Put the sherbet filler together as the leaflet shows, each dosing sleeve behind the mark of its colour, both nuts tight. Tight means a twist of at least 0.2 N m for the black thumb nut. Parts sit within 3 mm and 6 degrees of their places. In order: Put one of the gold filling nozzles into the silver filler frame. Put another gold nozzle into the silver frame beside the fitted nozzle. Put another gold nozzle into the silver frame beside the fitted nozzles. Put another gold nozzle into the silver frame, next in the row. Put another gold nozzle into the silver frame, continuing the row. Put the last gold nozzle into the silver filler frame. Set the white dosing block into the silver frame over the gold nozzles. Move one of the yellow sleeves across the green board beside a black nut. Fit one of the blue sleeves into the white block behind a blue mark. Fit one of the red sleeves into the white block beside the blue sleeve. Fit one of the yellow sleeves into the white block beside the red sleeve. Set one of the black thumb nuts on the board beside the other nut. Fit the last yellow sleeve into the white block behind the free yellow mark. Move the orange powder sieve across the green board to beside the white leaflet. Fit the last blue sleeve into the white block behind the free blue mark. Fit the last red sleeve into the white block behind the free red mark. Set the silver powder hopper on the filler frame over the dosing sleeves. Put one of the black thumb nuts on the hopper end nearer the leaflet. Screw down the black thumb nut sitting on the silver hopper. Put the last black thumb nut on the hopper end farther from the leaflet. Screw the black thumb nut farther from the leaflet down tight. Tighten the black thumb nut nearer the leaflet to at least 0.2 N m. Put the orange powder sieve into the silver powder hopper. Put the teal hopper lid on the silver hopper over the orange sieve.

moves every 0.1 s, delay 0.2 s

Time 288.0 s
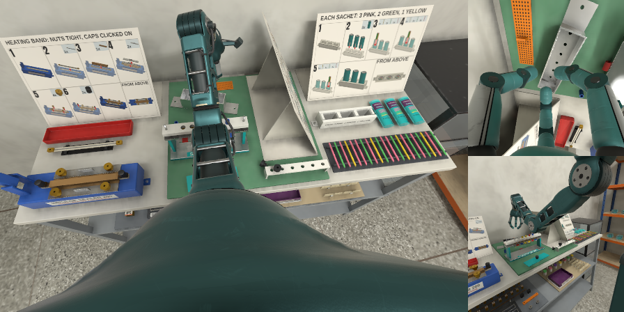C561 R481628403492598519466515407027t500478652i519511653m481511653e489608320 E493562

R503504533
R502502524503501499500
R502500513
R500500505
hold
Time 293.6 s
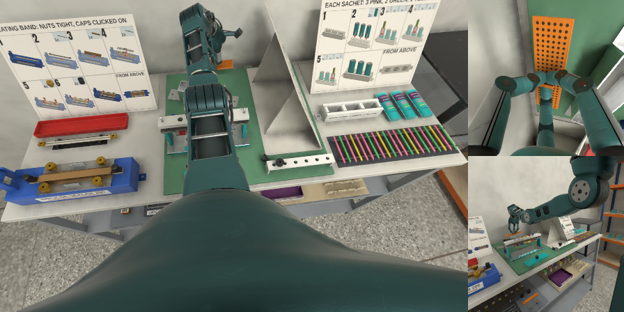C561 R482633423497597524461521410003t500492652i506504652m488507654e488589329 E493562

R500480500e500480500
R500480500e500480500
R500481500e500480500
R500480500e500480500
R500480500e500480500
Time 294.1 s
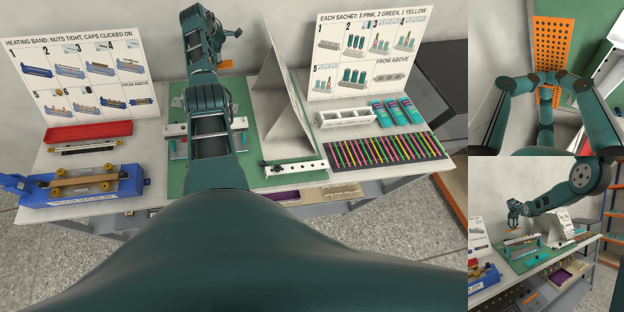C561 R482633424497597524461521410003t500492652i506504652m488507654e488589329 E493562

R500480500e500480500
R500480500e500480500
R500480500e500480500
R500480499e500480500
R500479499e500479500
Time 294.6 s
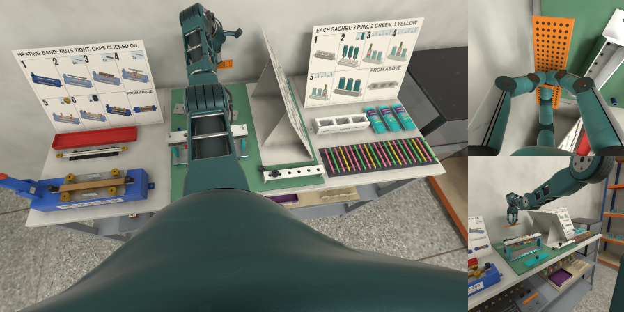C561 R482633424497597524461521410003t500492652i506504652m488507654e488587329 E493562

R500479500e500478500
R500482500e500479500
R500486500e500482500
R500492500e500489499
hold
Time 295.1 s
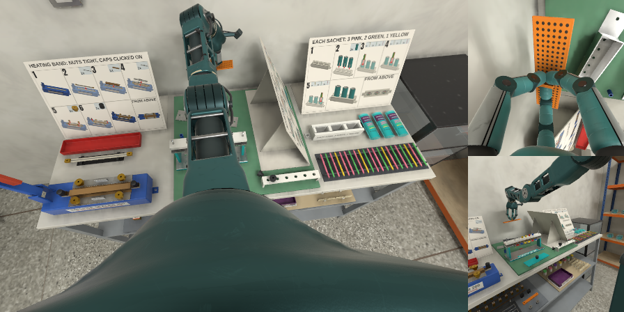C561 R482634424497597524461521410003t500492652i506504652m488507654e488589329 E493562

hold
hold
hold
R505496496501505505500
R511492491501511511500
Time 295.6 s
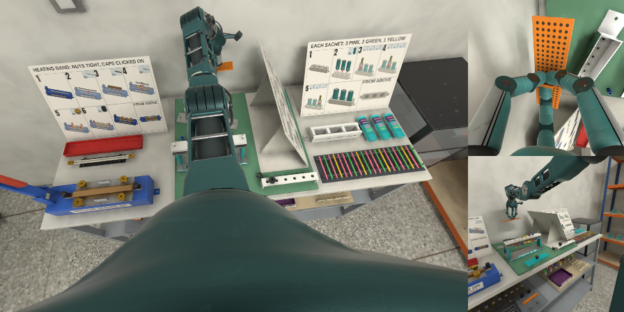C561 R482636423497597524461521410003t500492652i506504652m488507654e488589329 E493562

R518490486502518518500
R522486484502522522500t500508495i488493492m517490490
R525486482503524524500t500509495i487492491m518489489
R525484482503524525500t500510494i485491490m520489488
R525484481503524525500
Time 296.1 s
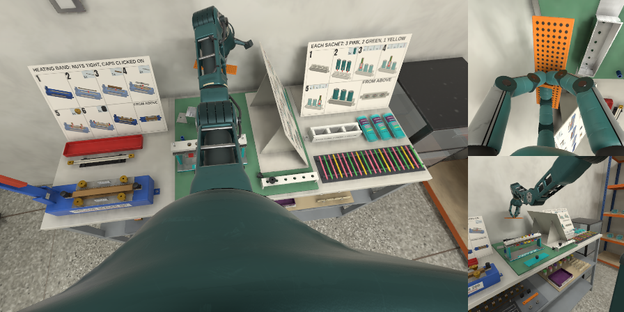C561 R487631419481594529439512422003t500492651i506504652m488507654e494599326 E493562

R525483481503524525500
R524485480502525525500
R523486480502525525500
R523486481503524525500
R524487481503524525500
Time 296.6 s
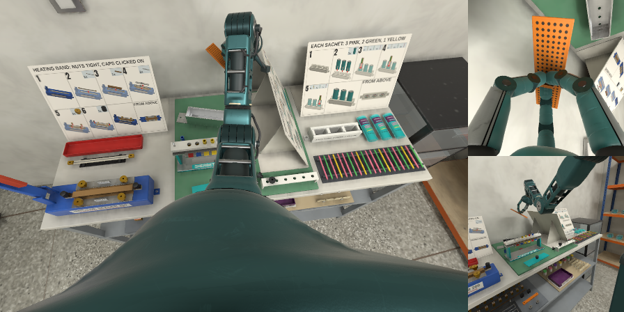C561 R499623410459578548413482455002t500493651i506503652m488507654e505611319 E493562

R525487482503524525500
R525488481503523525500
R526488481504523526500
R527489480504523526500
R528489481504523526500
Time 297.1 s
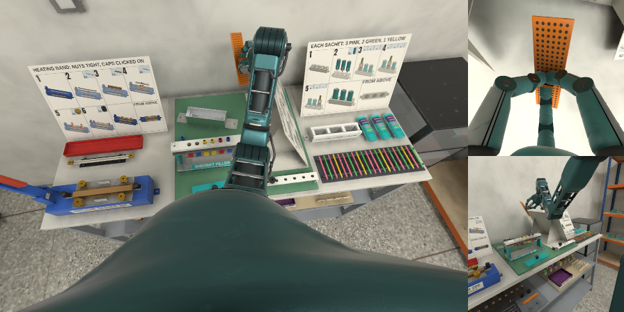C561 R512615401455555571417444491002t500493651i506503652m488507654e514619311 E493562

R527490481504522525500
R526492481504522525500
R525494482505523525500
R525495482505523526500
R525496482505523526500
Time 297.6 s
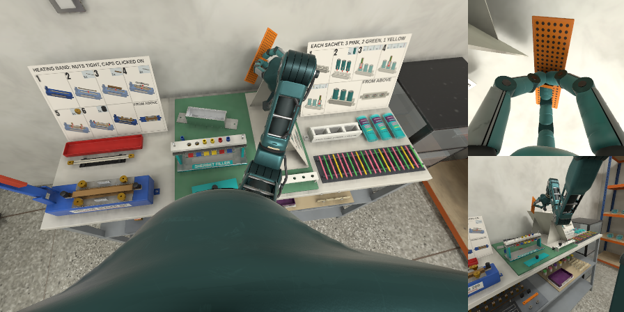C561 R526610391469531590451414513002t500493651i506503652m488507654e521626301 E493562

R524499482504522526500
R523501481503522526500
R522501481503523526500
R520501480503524526500
R519503480502523526500
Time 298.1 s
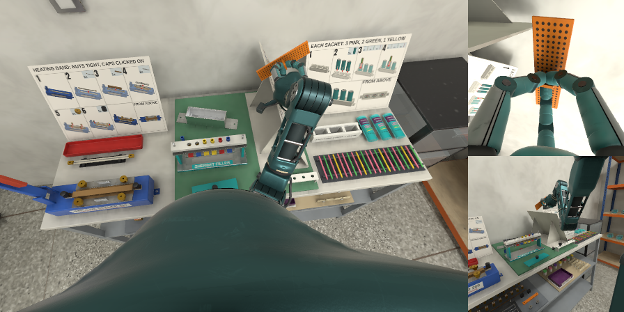C561 R539608382498516599502401516002t500493651i506503652m488507654e523633291 E493562

R519505480501523526500
R518507480501523526500
R517509480502523526500t500508496i488493492m517490490
R517510480502523526500t500506497i490494494m515491492
R516511480502523526500
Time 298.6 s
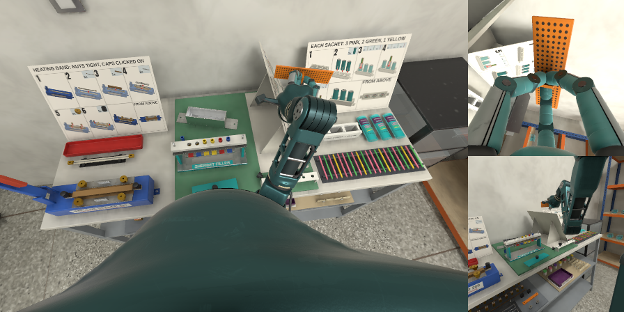C561 R550610372530520593550413503002t500493651i506503652m488507654e522636285 E493562

R514513479502523525500
R513515479502524525500m515491491
R511516479502524525500
R510518480502524525500
R509519479502524525500
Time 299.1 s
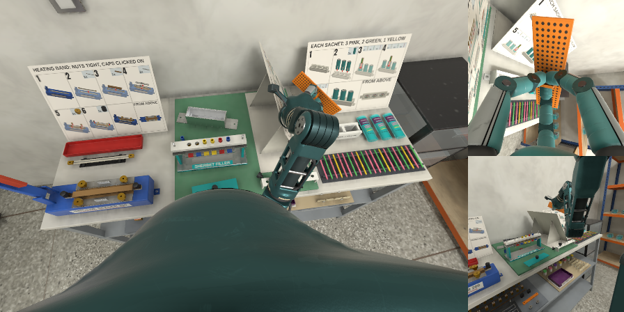C561 R559617361553537576578444473002t500492651i506503652m488507654e521639280 E493562

R508521479502524525500
R508521479502525525500
R508522479502525524500
R507523478502525524500
R506523478502524524500
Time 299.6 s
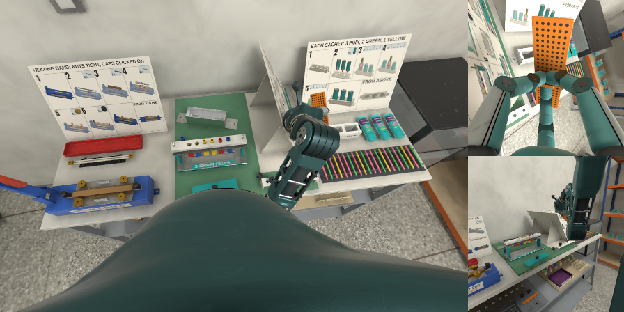C561 R563626351559559555577477441002t500492651i506503652m488507654e520641275 E493562

R504524478502524524500
R503525478502525525500
R502526479502525525500
R501526481503525524500
R500527484503525524500
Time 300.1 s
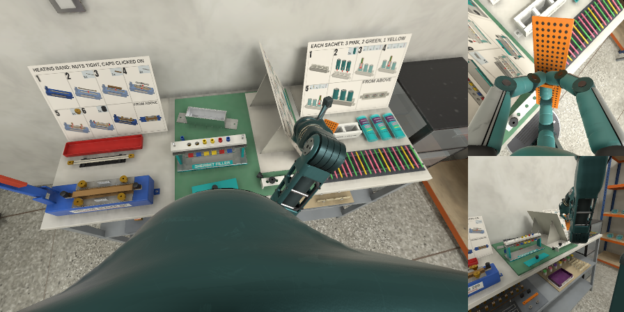C561 R566640338546583531543510410002t500492651i506503652m488507654e519643270 E493562

R500528486503525524500
R498529489503524524500
R496531491504523524500
R496533494504522522500
R496533496503518518500
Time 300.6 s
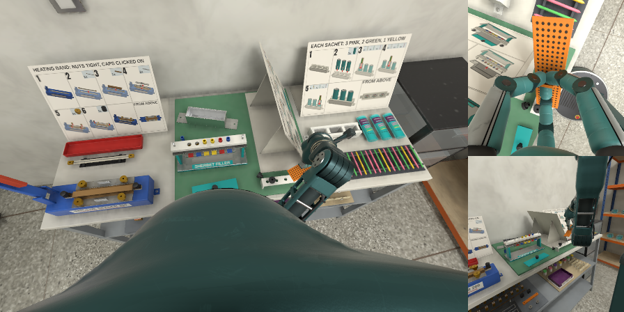C561 R566655330517596522493523403002t500492651i506503652m488507654e517644264 E493562

R497529497501511510500
R499522498501505504500
R499512499
R500504499500500500500
R500500500
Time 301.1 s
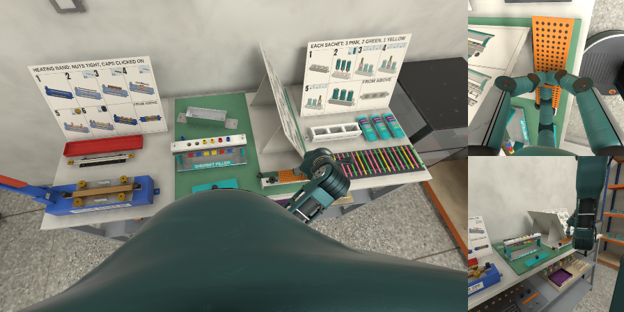C561 R564670328497597524462521410002t500492651i506503652m488507654e513646259 E493562

hold
hold
R501501501498498502500
R502502502495497505500
R502504503494496506500
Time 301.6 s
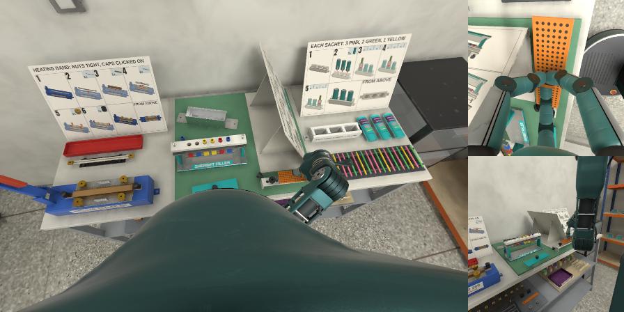C561 R564671327497597524462521410002t500492651i506503652m488507654e513646259 E493562

R502505503494496506500
R501507501
R500507500
R499509498
R499508499500500500500
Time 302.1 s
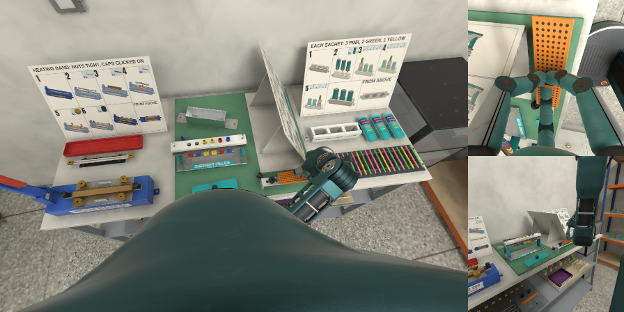C561 R564674328487598515466510406002t500492651i506503652m488507654e519644263 E493562

hold
hold
hold
Rt500504497i492496494m513492492
R500500500t500496500i501501498m505497496
Rt500487501i511506500m495503498
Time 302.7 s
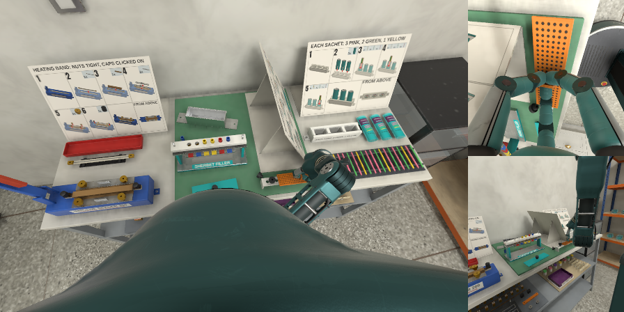C561 R564677328487598515466510406002t500492651i506503652m488507654e518644263 E493562

R501499500t500485502i514508501m492505499
Rt500485501i515509502m491505499
R500498500t500493500i509505501
R499495500t500498500i503502501m497501500
R499491500
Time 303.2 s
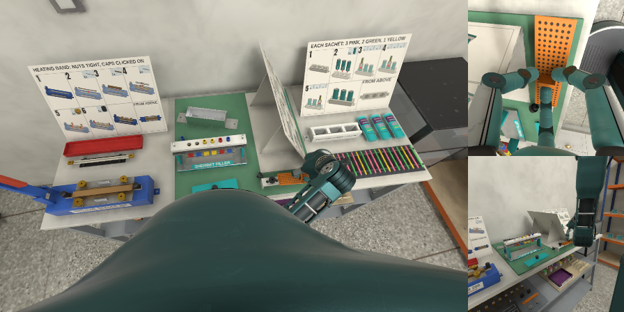C561 R564676328487598515466510406026t500478652i518510652m482511652e518644263 E493562

R500488500
R500488500
hold
R500497500
hold
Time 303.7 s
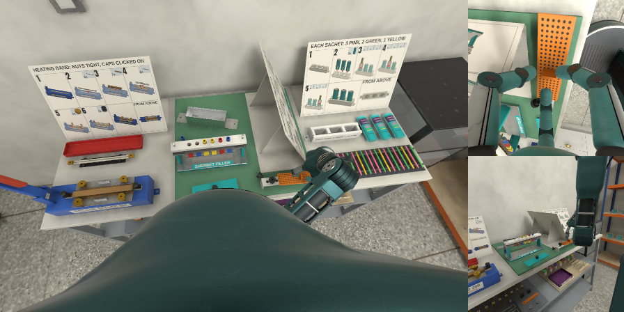C561 R564672328487598515466510406032t500476652i521512653m479512652e519644264 E493562

hold
R491496492502499500500
R481491484505497499500
R467488480506495497500
R457487482507493496500t500501500m501499500
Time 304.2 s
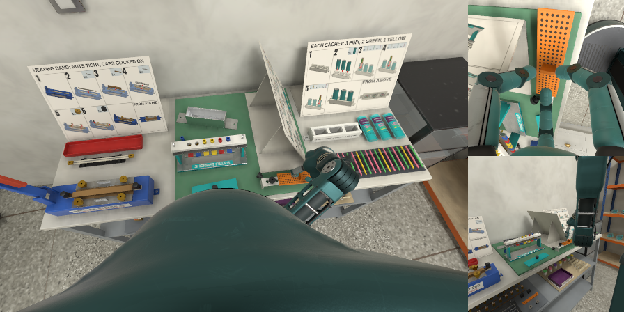C561 R562670326487598517467512406032t500476652i521512653m479512652e518644263 E493562

R447488490506491496500t500503499i495497498m503498499
R442490500505489496500t500501500i499500499m501500500
R441490507504488496500
R443490510503487496500i502501501
R445489514502486496500
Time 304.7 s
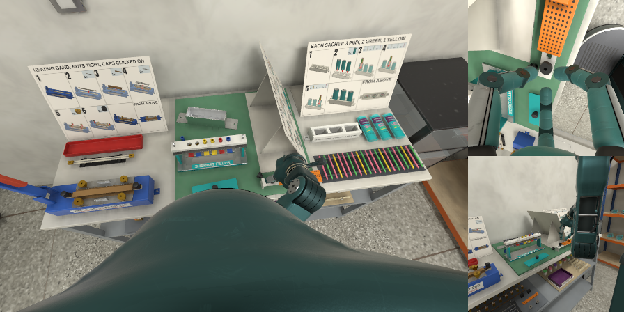C561 R538664321492596526483524404028t500477652i519511652m481511652e502647249 E493562

R446488518501485496500
R448486525500484497500
R452485531498484498500
R455483535497483498500
R456483538496482498500
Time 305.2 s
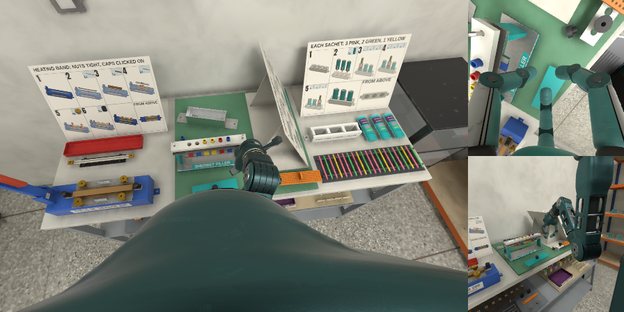C561 R510658330493596525510526404030t500477652i520512653m480511652e501647246 E493562

R457483539496482498500
R458485540495482497500
R458490539495482497500
R457497539495482497500
R457506538495482498500
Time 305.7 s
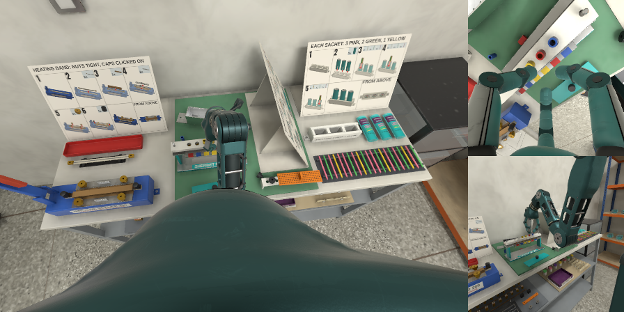C561 R487650349492599515540517410030t500477652i520512653m480511652e501643274 E493562

R458513537496482498500
R459521535497481497500
R460528531497481497500
R461536525497482497500
R464541518498483497500
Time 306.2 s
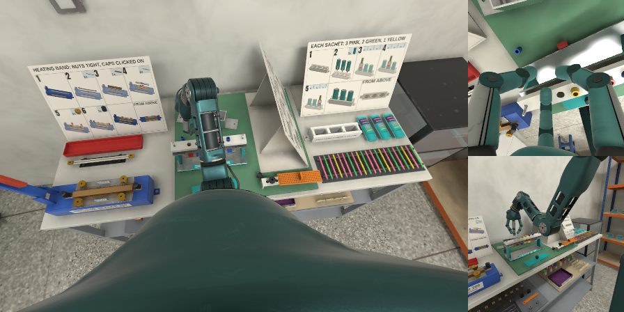C561 R465656367495600504568506427030t500477652i520512653m480511652e493633295 E493562

R471542509499485497500
R479539503500488498500
R489532500
R496523499501498501500
R500513499
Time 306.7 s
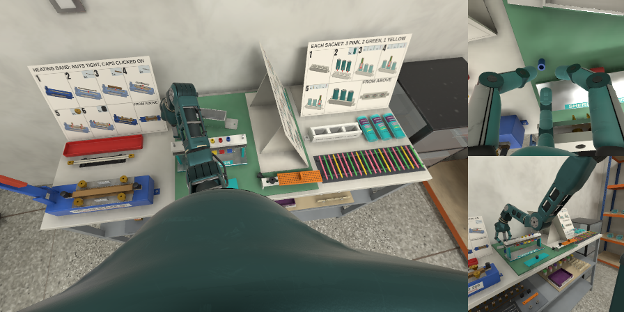C561 R450675373501600499585499447030t500477652i520512653m480511652e485627302 E493562

R501505500
hold
hold
R498505499
R496511497
R496513497
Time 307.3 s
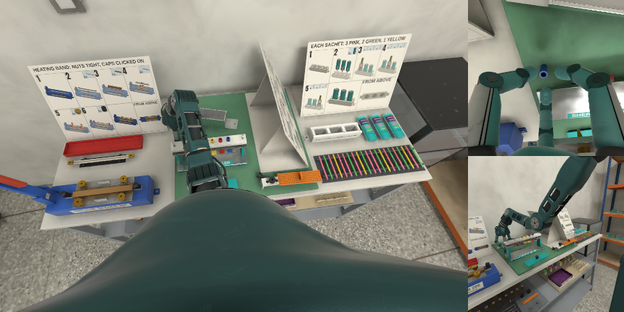C561 R449680373500600500585500448030t500477652i520512653m480511652e485627301 E493562

R498511499
R499507500
hold
hold
Rt500502500i497498500m501499501
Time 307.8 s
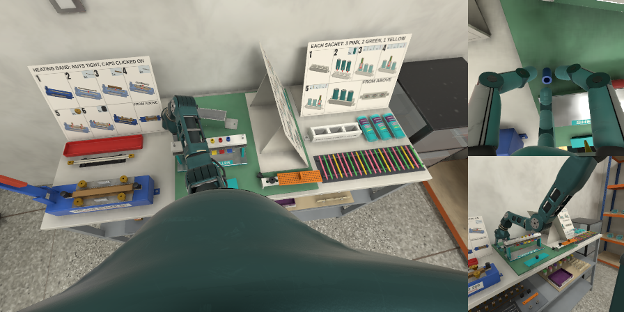C561 R448685372500600500585500448030t500477652i520512653m480511652e485628300 E493562

Rt500505500i495497500m503498501
Rm504498500
Rt500505500i495497500m505497500
Rt500505500i495497500m505497500
Rt500505500i495497500m505497500
Rt500505500i495497500m505497500
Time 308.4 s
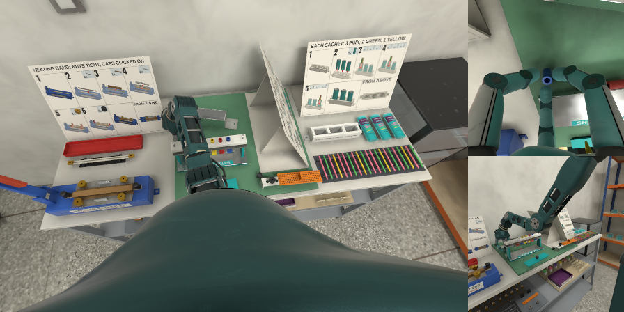C561 R448685372500600500585500448020t500482652i516509653m483510653e484628300 E493562

Rt500505500i495497499m505497499
Rt500501499i497498498m503498498
Rt500505497i492495495m508496495
Rt500509494i487492491m512493492
Rt500511494i486492491m514492492
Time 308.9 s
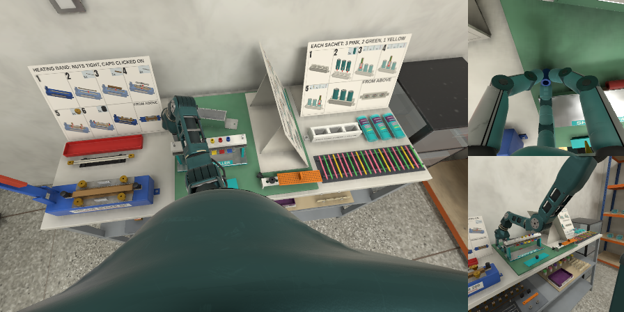C561 R448685372499600500585500448011t500487653i512507653m488507653e484628300 E493562

Rt500510495m513493493
R500498500i487492492
R500491501
R500481501
R503470502500498499500
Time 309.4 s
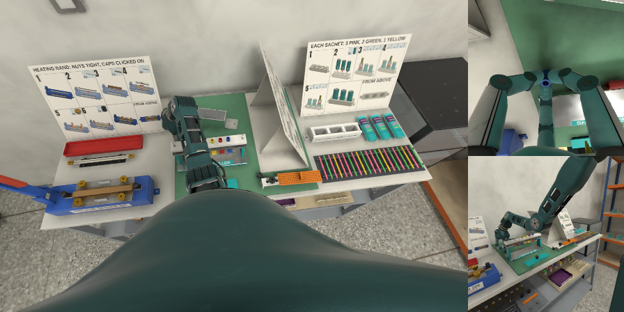C561 R448685372500600500585500448008t500487652i510506652m489506652e484628300 E493562

R508463502499496499500
R515456497499493500500
R520454489498491500500
R524456479499489500500
R526461472500488500500
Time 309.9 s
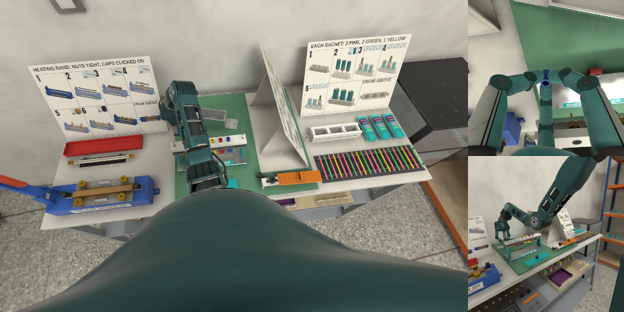C561 R451669372500600499588500452008t500487652i510506652m489506652e486626302 E493562

R528468466500487500500
R528475465500487500500
R524489468500489500500
R518502475499492499500
R510512485
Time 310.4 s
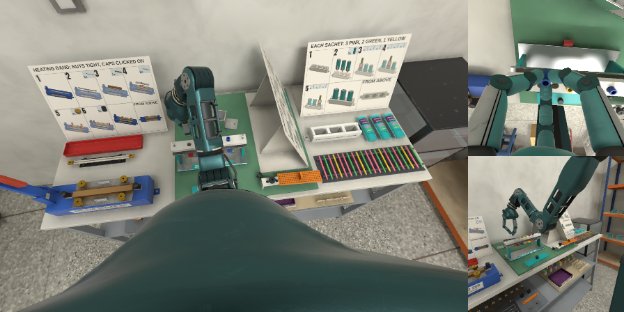C561 R464651358499600501596501472008t500487652i510506652m489506652e492630299 E493562

R504516494
R501512499499499500500
R500505500
hold
hold
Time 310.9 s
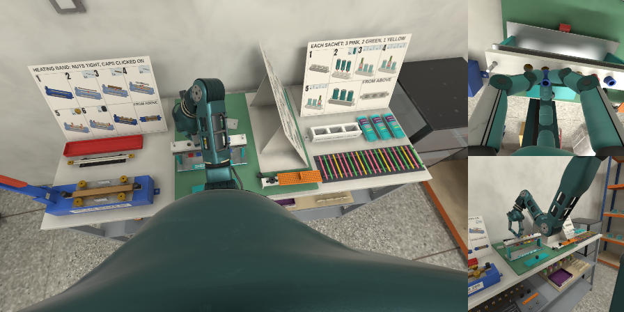C561 R470655351500600500598500479008t500487652i510506652m489506652e495634294 E493562

R499500500498500500500
R499502501495500499500
R499503501493500499500
R499504501494500499500
R500504501496500499500
R500504501
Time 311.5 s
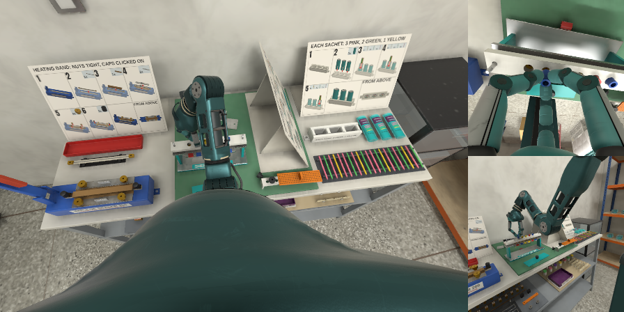C561 R469655351501600494598498479008t500487652i510506652m489506652e495633296 E493562

R500505500
R500506500
R500504500
hold
R500500500
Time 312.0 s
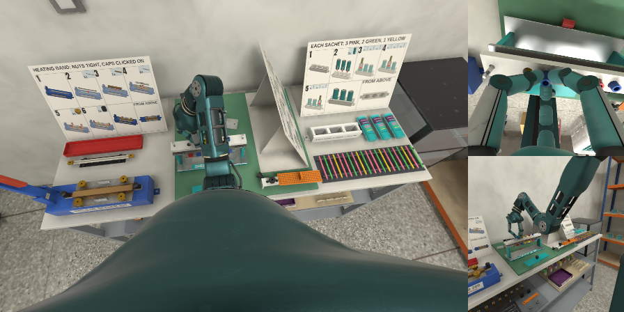C561 R469658352502600491598496480008t500487652i510506652m489506652e494632297 E493562

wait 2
Rt500505498i494495497m506496497
R499499500t500499500i499500500m501500500
Ri501500500m499500500
R500498500t500498500i501501500m499501500
Ri502501499m498501499
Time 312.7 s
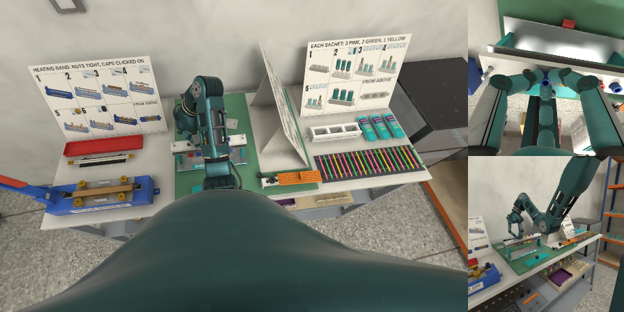C561 R469658352502600491598496480010t500487652i511506653m488507652e494632296 E493562

R501497500t500498499i502501499m498501499
R501490501t500495500i505503500m496502500
R501484501
R500488500m497502501
R500496500
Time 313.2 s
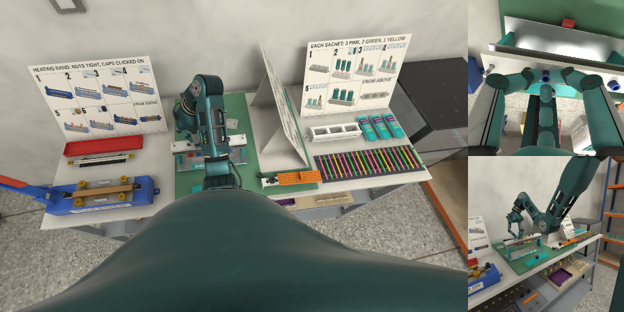C561 R469656352502600491598496480016t500483652i514508652m486508652e494632297 E493562

hold
hold
R499496510502498501500
R498494521505495503500t500497500i503502500m497502500
R500497531506488503500t500491500i507504500m492504500
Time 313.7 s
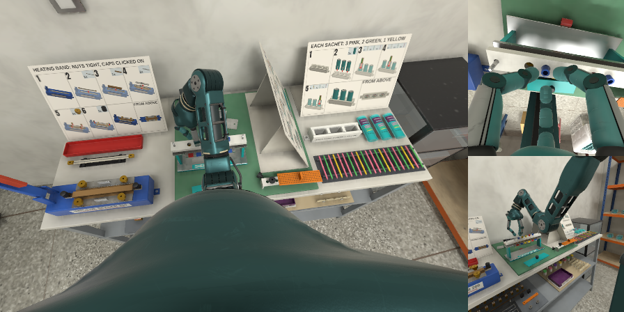C561 R469653352502600491598496480023t500480652i517510653m483510652e494631299 E493562

R502506536506481502500t500491500i508505500m492505500
R504518537505473501500
R505529532504468500500
R508538523504465499500
R510543514504465499500
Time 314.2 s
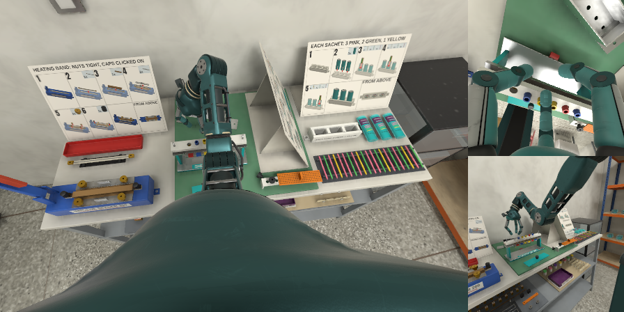C561 R470657369499600500599501511041t500471652i525514653m475514653e495623308 E493562

R510543501504470500500
R510539493504476500500
R507531491503485500500
R503521494502493500500
R501511497
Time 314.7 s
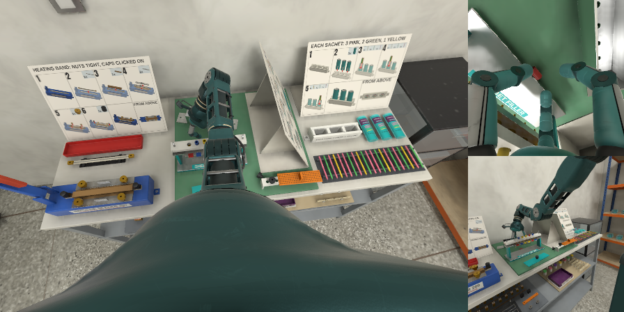C561 R475677372499600506581498559042t500471652i526515653m474515653e495617314 E493562

hold
hold
hold
R501505499
R502510499
R502512499
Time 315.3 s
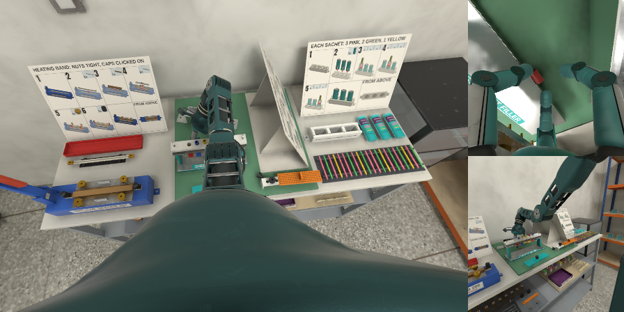C561 R475681371499600507579497562042t500471652i526515653m474515653e496619312 E493562

R501510500
R501509500
R501507500
hold
R500502500
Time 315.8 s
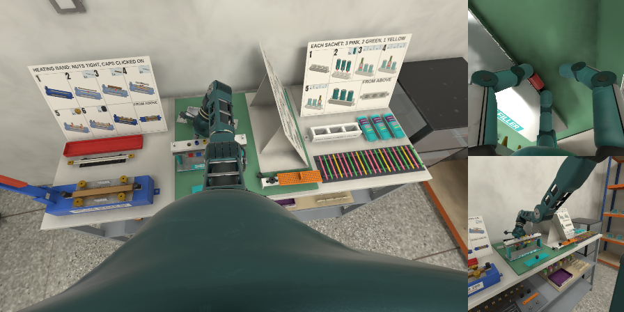C561 R476686370499600506579497562042t500471652i526515653m474515653e496618313 E493562

R500501500
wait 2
R499500500
R498499500t500502500i497499500m502499500
R499499499i496498499m503498499
R500499498t500505498i492495497m508496497
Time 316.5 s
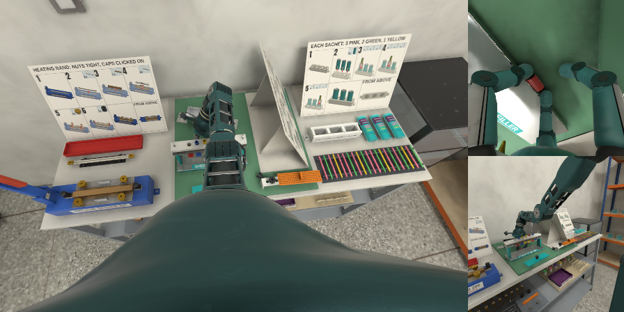C561 R476687371499600506579497562042t500471652i526515653m475515652e496618313 E493562

Rt500508498i489494496m511494496
R500500499t500503501i498499501m502499501
R500500499t500500501i500500501m499501501
Rt500502499i498499499m502499499
Rt500508497i490494496m510494496
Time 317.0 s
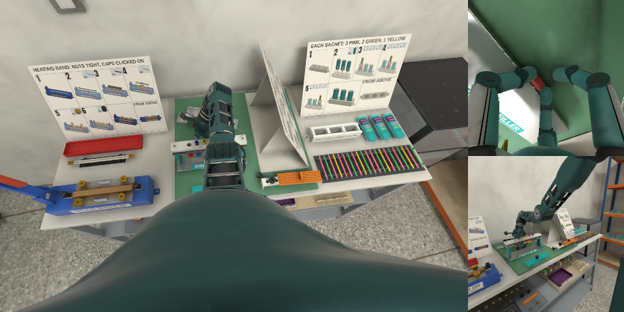C561 R476687370499600506579497562025t500477651i517510650m482510650e496619312 E493562

R501500499t500507498i492496497m508495497
Rt500503500i499499500m503498500
Rt500501500i504502502m501500500
Rt500502499i503502501m502499499
R500500499501499500500t500504498i500500501m504498498
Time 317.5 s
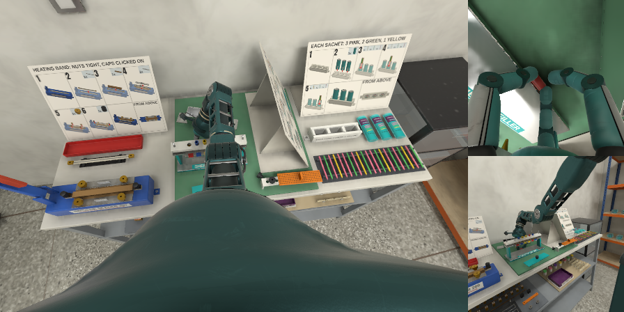C561 R476687370499600506579497562020t500478652i511506648m483510651e496619312 E493562

Rt500505498i498499499m505497498
Rt500505498i496498498m506496497
R500498500t500506498i496497498m508495497
R500494502m508495496
R500490503t500507498i497498499
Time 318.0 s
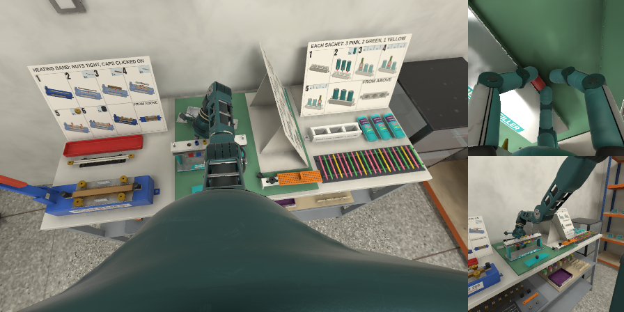C561 R476687370499600506578497562021t500478651i512507649m482510651e496619312 E493562

R500487503m509495496
R500488502t500508497
hold
hold
hold
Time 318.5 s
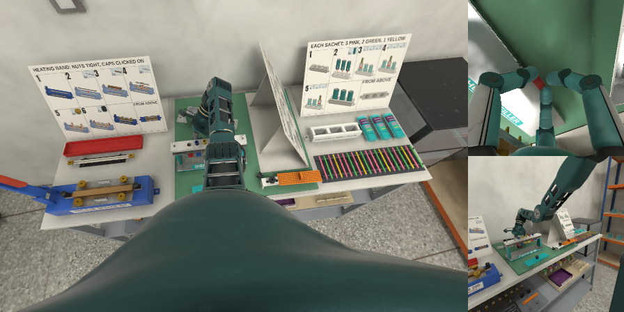C561 R476682371499600507578497562017t500478652i508505648m483510651e496619312 E493562

R496493503501499500500
R492487507502495499500
R483488512505485499500
R475493515507476498500
R470496514509469498500
